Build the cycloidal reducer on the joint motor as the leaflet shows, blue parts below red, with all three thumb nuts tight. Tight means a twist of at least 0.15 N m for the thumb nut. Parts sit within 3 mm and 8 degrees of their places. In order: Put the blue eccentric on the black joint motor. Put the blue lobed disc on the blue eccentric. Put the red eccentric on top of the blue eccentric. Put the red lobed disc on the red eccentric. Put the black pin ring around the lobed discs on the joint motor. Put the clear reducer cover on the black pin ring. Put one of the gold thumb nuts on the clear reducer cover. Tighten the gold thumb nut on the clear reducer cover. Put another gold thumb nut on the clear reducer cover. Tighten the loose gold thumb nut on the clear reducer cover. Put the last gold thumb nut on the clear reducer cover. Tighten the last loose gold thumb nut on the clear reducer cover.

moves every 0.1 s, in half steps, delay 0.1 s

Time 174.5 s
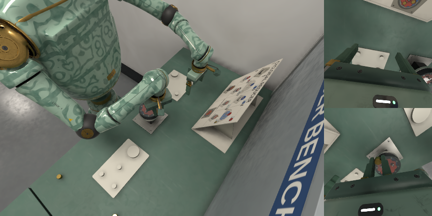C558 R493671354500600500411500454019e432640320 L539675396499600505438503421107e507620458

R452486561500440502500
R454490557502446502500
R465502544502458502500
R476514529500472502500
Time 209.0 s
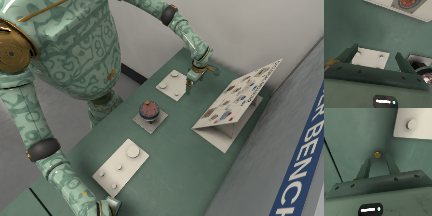C558 R452693249501600501536499593043e398642299 L539675396499600505438503422107e507620458

hold
hold
R498514502e507508512
R494526504e514514525
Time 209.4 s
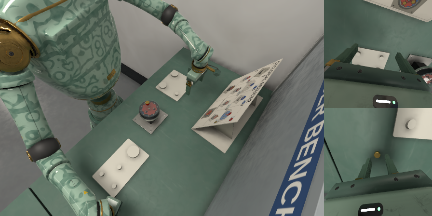C558 R452694249501600501537499593038e398642300 L539675396499600505438503422107e507619458

R494528504e516514525
R496524504e515510519
R498520502e515508515
R498516500e513506513
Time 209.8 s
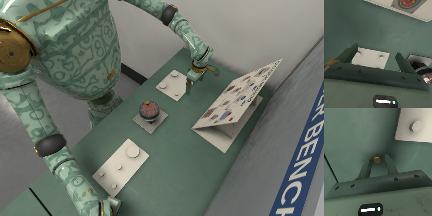C558 R451699250501600501537499593038e401644304 L538675396499600505438503422107e507619458

R498510500
hold
hold
R500498500500500500471
hold
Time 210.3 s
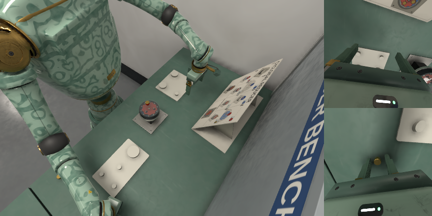C558 R451701250501600501537499593038e403645306 L539675396499600505438503422107e507620458

hold
hold
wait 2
R498478502e500500500
R500456506500498500500e500502502
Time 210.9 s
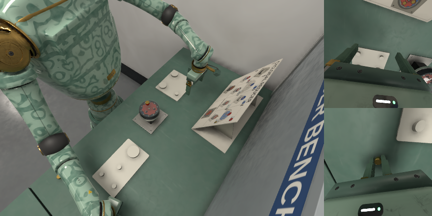C558 R451701250501600501537499593019e403645306 L539675396499600505438503422107e507620458

R505446522500484502500e498504506
R513448545500468502500e495508514
R524458572500452500500e487510517
R532468592502440500500e477510513
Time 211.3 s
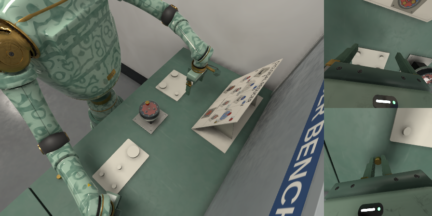C558 R453690256501600500522500598019e401647309 L539675396499600505438503422107e507619458

R534474602502432502500
R532476602502430500500
R532476602502430500500
R530478602502432500500
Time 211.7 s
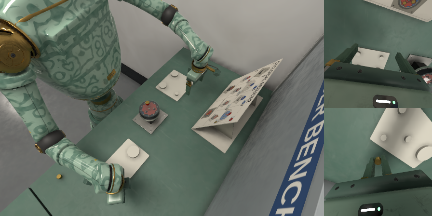C558 R460685274500600500480500598019e397648309 L539675396499600505438503422107e507620458

R531478604502432500500
R533476604504430500500
R535476604502430500500
R534474602502430500500
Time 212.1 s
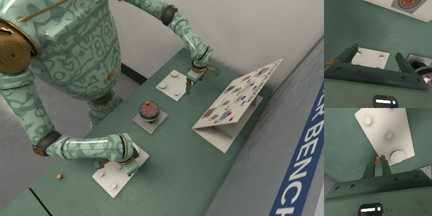C558 R468680296500600500436500577019e397646306 L539675396499600505438503421107e507620458

R532472602502430500500
R530472600502430500500
R530474600502432500500
R530474600502432500500
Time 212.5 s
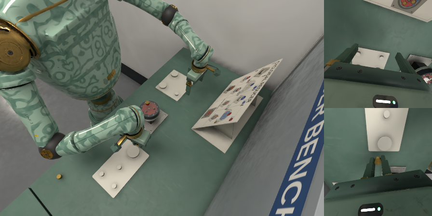C558 R475675318500600500407500537019e406643303 L539675396499600505438503422107e507620458

R532472602502430500500
R532472600500430500500
R534472602500430500500
R534476600502432500500
